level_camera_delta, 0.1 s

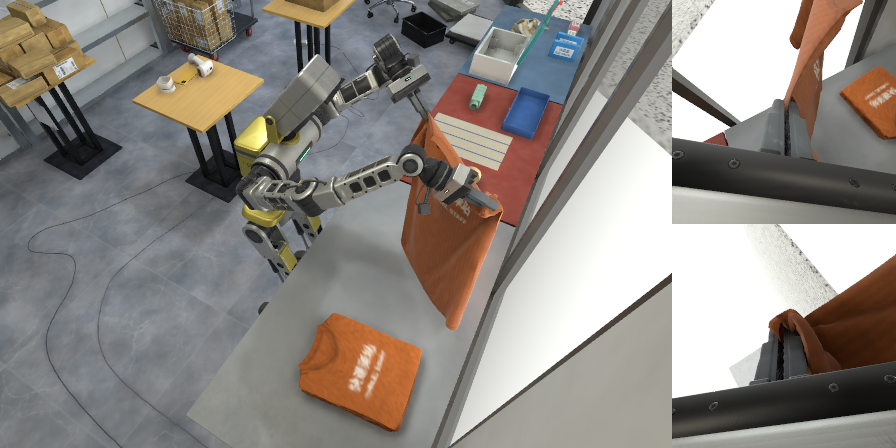R 360 724 604, 87 31 -38, -17 92 36, 3. L 257 729 938, 54 57 -62, -84 35 -42, 2. Base. Camera 1391, 1 80 60, 100 -1 0

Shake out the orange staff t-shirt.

R500500500500500500502 L500500500500500500498 B500500500
